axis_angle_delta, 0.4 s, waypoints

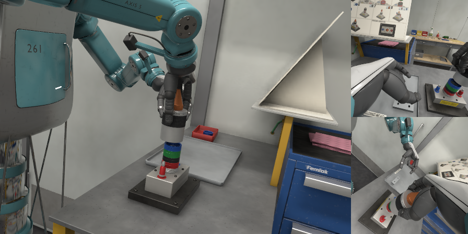R 516 -71 193, 1 0 -100, 9 100 0, 44, tips 15 16 124, 24 74 125, 6 74 125. L 475 107 152, 26 -68 -69, -93 -36 0, 33, tips 15 -14 125, 15 -79 126, 6 -43 74. Base. Camera 662 -709 347, -21 95 -23, 96 25 14

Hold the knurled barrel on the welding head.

right position: 0.1 1.4 -0.3; rotation: 0.22 -0.71 0.67 0.7; gripper: 2.9; thumb: 0.2 3.7 -1.1; index: -0.3 -2.1 -0.6; middle: -0.1 -1.9 -0.7
left position: 0.0 -0.1 0.0; rotation: -0.09 0.70 0.71 0.1; gripper: 3.2; thumb: 0.0 0.0 0.0; index: 0.0 0.0 0.0; middle: 0.0 0.0 0.0
base: 0.0 0.0 0.0
